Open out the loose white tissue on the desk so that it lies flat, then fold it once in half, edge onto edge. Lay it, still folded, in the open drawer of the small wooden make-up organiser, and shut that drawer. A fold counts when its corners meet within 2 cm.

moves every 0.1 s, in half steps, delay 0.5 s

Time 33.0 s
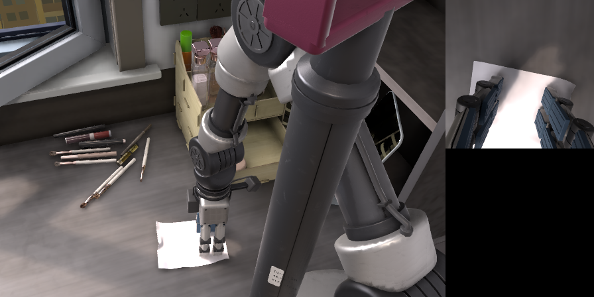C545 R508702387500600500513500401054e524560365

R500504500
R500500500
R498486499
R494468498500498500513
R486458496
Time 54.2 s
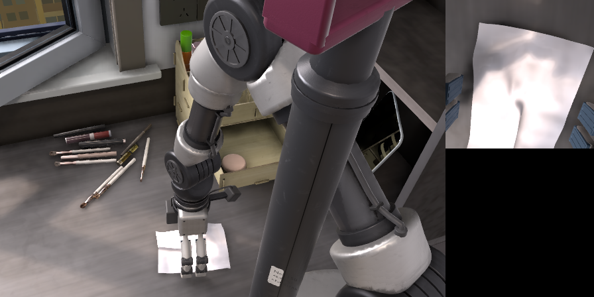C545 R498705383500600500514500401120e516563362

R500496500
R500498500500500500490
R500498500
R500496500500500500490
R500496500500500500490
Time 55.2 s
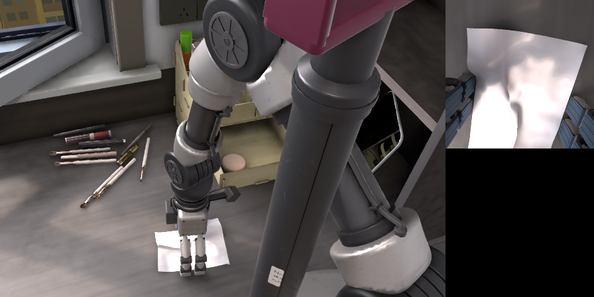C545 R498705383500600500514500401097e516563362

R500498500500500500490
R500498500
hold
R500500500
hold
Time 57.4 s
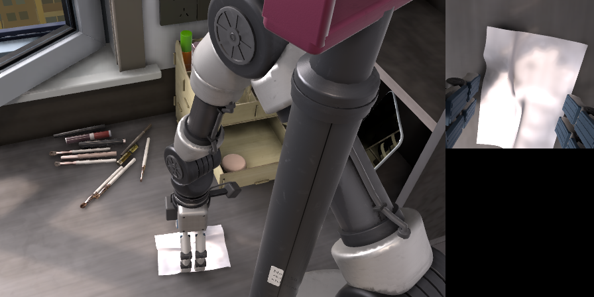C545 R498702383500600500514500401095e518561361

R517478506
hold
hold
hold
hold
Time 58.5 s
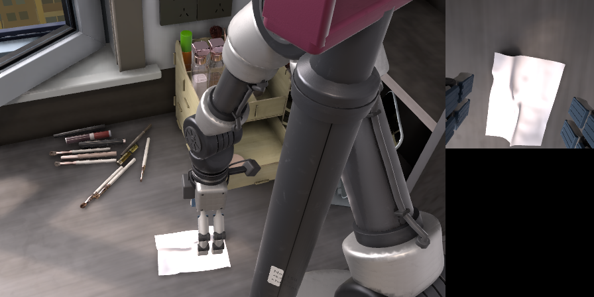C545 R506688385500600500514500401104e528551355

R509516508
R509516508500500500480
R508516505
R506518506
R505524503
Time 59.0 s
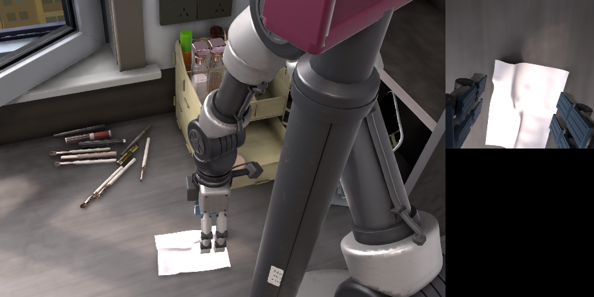C545 R508692386500600500514500401077e528553358

R503528502
R502530501
R500528500
R500518500
R500508500500500500509
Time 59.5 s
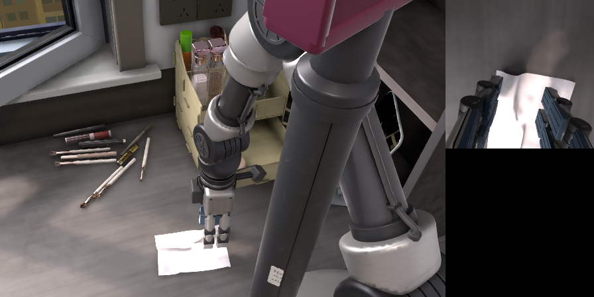C545 R510696388500600500514500401048e527556362

R500504504
R499504509500500500516
R498506511
R498504511500500500509
R498504511
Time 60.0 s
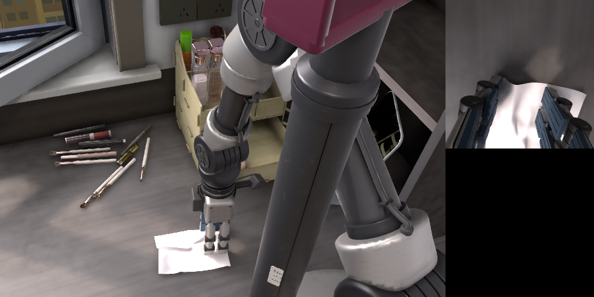C545 R510702388500600500514500401048e525560366

R499502509500500500504
R500488504
R500474500502500501488
R502472494
R502480489500500500478
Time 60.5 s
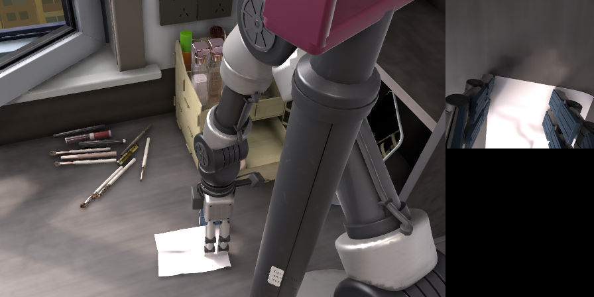C545 R510702390500600500514500401067e525561367

R501486487
R500486488500500500480
R502488485
R502488485500500500480
R502488485
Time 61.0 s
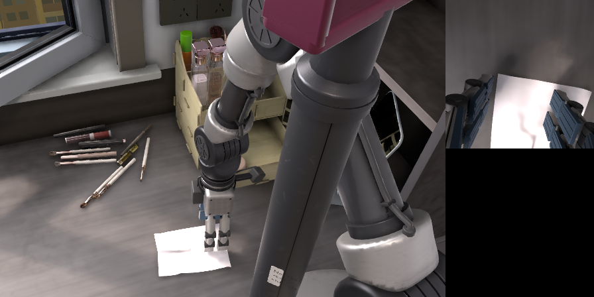C545 R510699391499600500514500401064e527558365

R501488487
R501492491
R499496497
hold
hold
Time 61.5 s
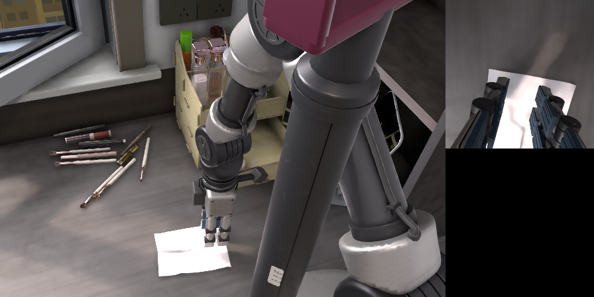C545 R511696387500600500514500401029e528555362

R490512496
R483524494
R480532494
R488530497
R494526498
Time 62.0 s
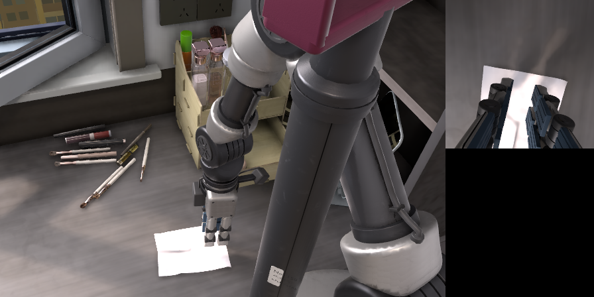C545 R511694385500600500514500401024e528554360

R498524499
hold
R500506500
hold
R500504500500500500490
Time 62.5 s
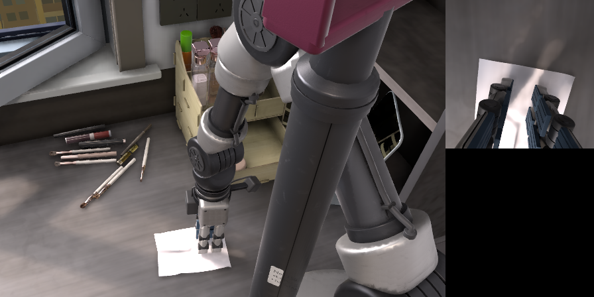C545 R508700384500600500514500401024e524558362

hold
hold
R500504500
R500504500500500500497
hold
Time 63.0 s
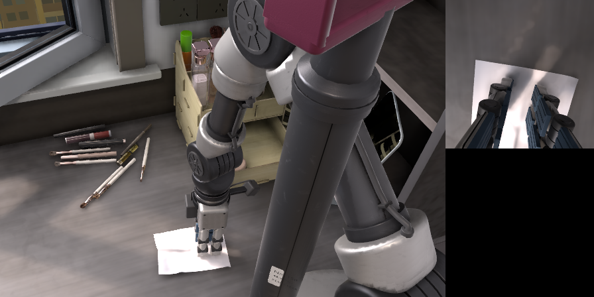C545 R507702384500600500514500401024e523560364

R500502500500500500509
R498494499
R497488501500500500521
R496484500
R494484498500500500520
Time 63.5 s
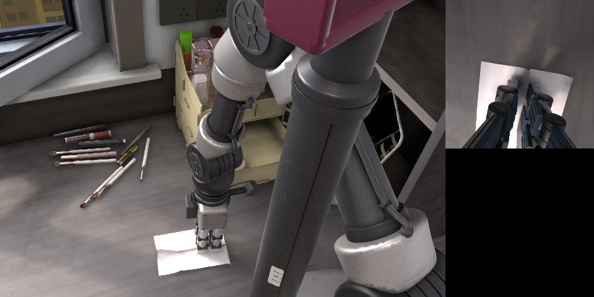C545 R507702384500600500514500401011e523560364

R492488497
R491494499500500500522
R491500499
R491502499500500500519
R492504497
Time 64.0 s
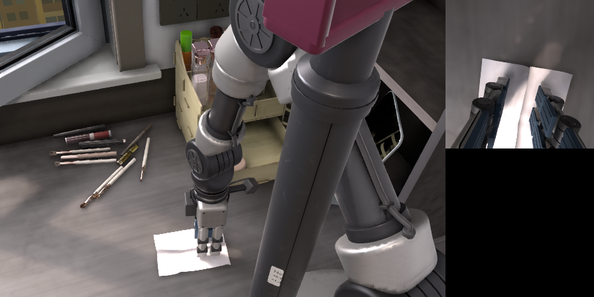C545 R507700384500600500514500401034e523558363

R492506497500500500521
R490506496
R489506498500500500518
R489506498
R492506497500500500522
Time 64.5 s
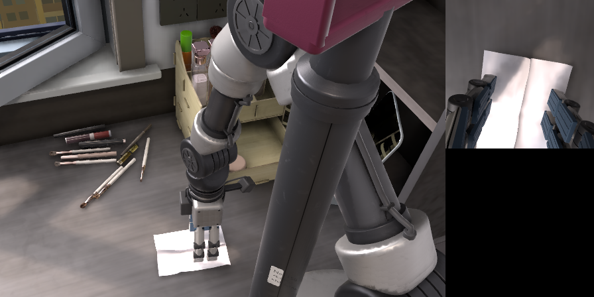C545 R505699384500600500514500401065e523558361

R490506496
R490506496500500500520
R489506498
R491506499
R494504498
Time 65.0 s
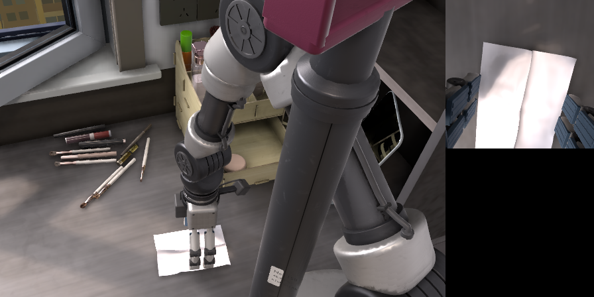C545 R502700383500600500514500401096e521559361

hold
hold
hold
R498510499500496500500
R497520501500492500500
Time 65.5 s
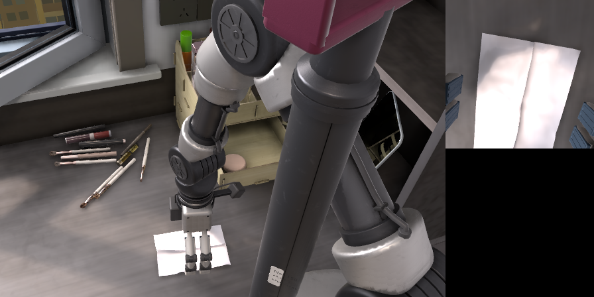C545 R500702383500600500514500401120e519560361

R496526500500490500500
R497524501500492500500
R498516499
R500506500500498500495
hold
R500496500500500500490
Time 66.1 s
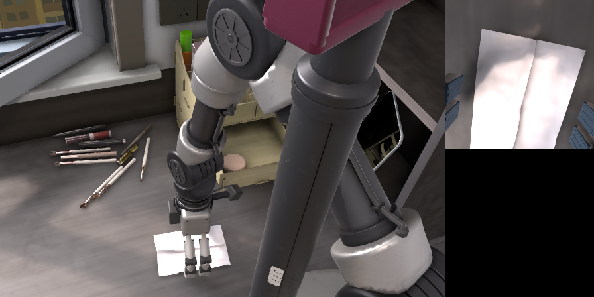C545 R500705382500600500518500402120e517562362

R499498502
R500498500500500500490
R500498500500500500490
R500496500500500500484
R500498500
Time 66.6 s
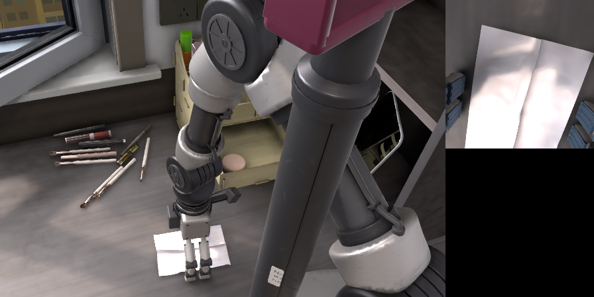C545 R499707382500600500521500402115e516564363

R500500500500500500490
R500500500500500500490
R500498500500500500490
R500498500500500500490
R500498500500500500490
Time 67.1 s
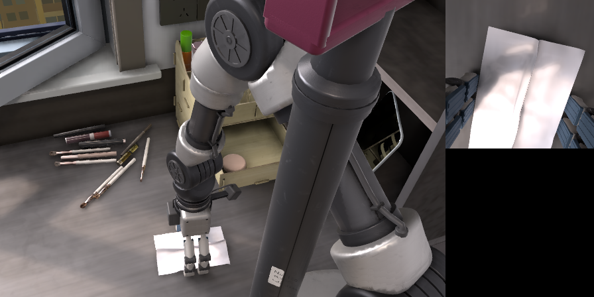C545 R499704382500600500521500402093e517563362

R501496498500500500490
R501498498500500500490
R500498500500500500490
R500498500500500500490
hold
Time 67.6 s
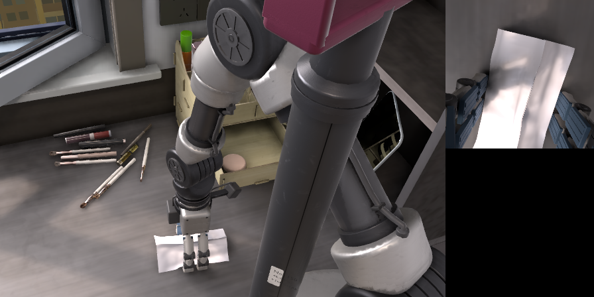C545 R499703382500600500521500402076e517562362

hold
hold
hold
hold
R500500500500500500490
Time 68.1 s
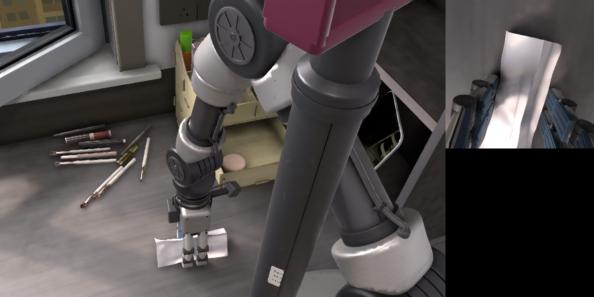C545 R499702382500600500521500402056e518561361

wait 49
R500500500500500500490
hold
hold
hold
hold
hold
R500500500500500500497
hold
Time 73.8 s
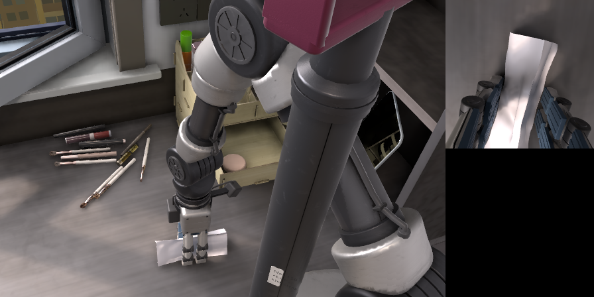C545 R499702382500600500521500402046e518561361

hold
hold
hold
hold
hold
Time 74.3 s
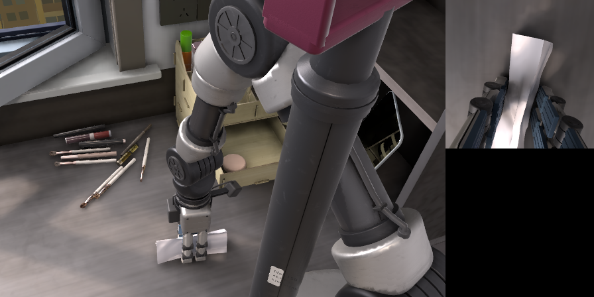C545 R499702382500600500521500402034e518561361

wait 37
R500500500500500500490
hold
hold
hold
hold
hold
hold
hold
hold
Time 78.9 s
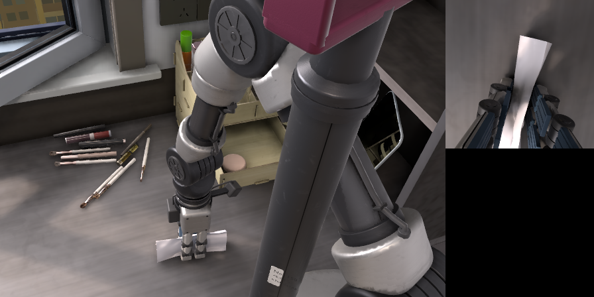C545 R499702382500600500521500402024e518561361

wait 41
R500500500500500500490
hold
R500502500
hold
hold
hold
hold
hold
hold
hold
